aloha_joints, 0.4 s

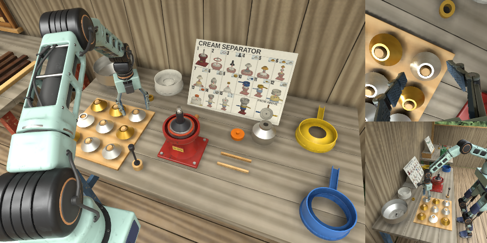R joints -16 67 -3 68 4 45 -19, 629 145 59, 0 0 -100, 50 -87 0, 94. Torso joints 408. Base. Camera -82 -286 815, 65 20 -73, 22 -97 -7
[-0.271, 1.166, -0.058, 1.188, 0.073, 0.790, -0.329, 0.68, 0.408, 0.000, 0.000, 0.000]

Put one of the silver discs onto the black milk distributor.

[-0.269, 1.221, -0.055, 1.171, 0.073, 0.750, -0.328, 0.68, 0.408, 0.000, 0.000, 0.000]
